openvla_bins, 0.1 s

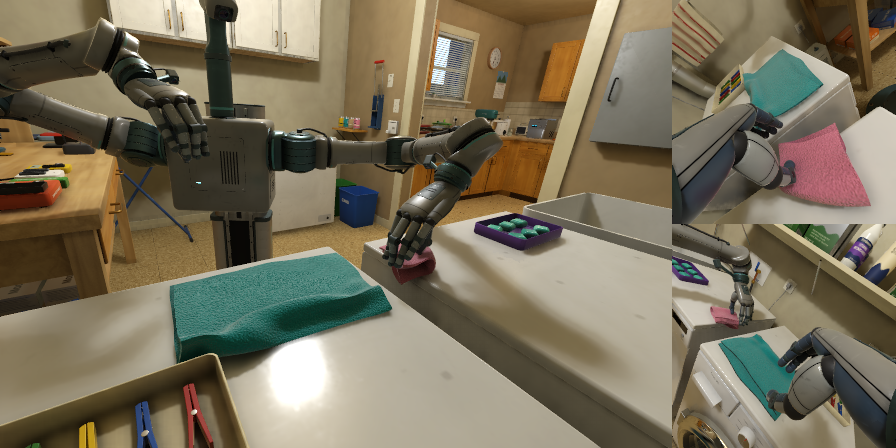R -247 -124 522, 23 93 29, 80 -1 -60, 36, tips 15 22 122, 21 73 123, 4 73 123, -13 74 120, -28 75 108. L 143 49 575, -3 93 37, 85 -17 50, 58, tips 12 -31 120, 21 -104 119, 4 -105 123, -12 -106 119, -28 -102 98. Camera 284, 5 -93 -35

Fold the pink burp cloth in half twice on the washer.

128 128 128 128 128 128 100 128 128 128 128 128 128 128 128 128 128 128 128 128 128 128 127 132 130 128 128 128 161 128 128 128 128 128 128 128 128 128 128 128 128 128 128 128
